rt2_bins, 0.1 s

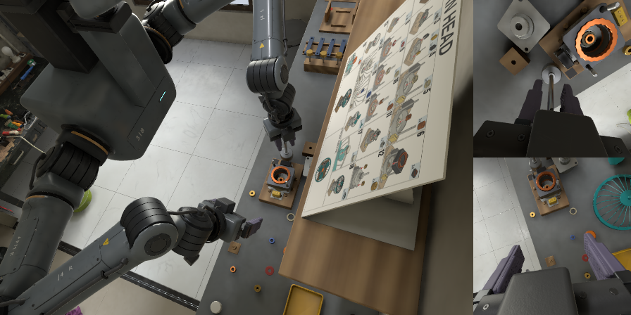R 414 -187 218, 8 49 -87, 99 -17 0, 94. L 435 93 107, 0 0 -100, -76 -64 0, 30. Base. Camera 631 -364 907, -34 40 -85, 91 36 -20

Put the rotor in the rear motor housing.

0 128 128 128 128 128 128 0 128 128 128 128 128 128 249 128 128 128
